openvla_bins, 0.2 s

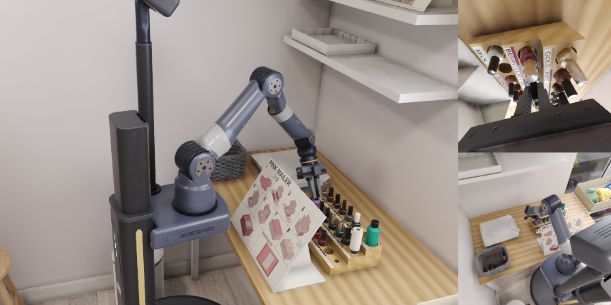R 342 167 1794, 20 98 -5, 89 -16 42, 15. Base. Camera 1034, 4 -90 -44

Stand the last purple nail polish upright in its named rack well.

128 131 129 128 128 128 24 128 128 128
